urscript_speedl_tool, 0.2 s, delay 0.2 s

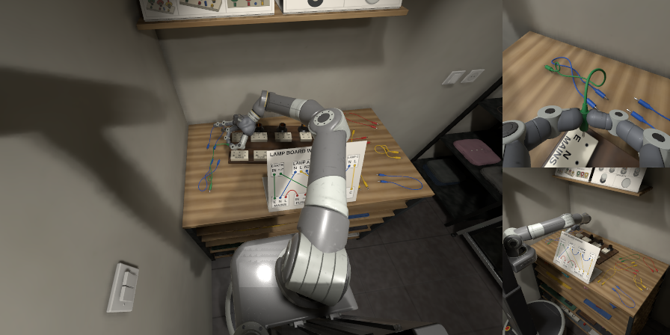R -114 752 663, -67 63 -40, -51 0 86, 4, tips 0 -17 157, 30 127 155, 0 11 160, -30 124 158. Base. Head -9 55. Camera 875, 0 82 57, 100 0 0

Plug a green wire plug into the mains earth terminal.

speedl(in_tool([-0.028, 0.000, 0.021, 0.00, 0.00, 0.00]), a=5)
rq_move(255)
set_thumb([0.000, 0.000, 0.000])
set_index([0.000, 0.000, 0.000])
set_middle([0.000, 0.000, 0.000])
set_ring([0.000, 0.000, 0.000])
set_base([0.000, 0.000, 0.00])
set_head([0.00, 0.00])
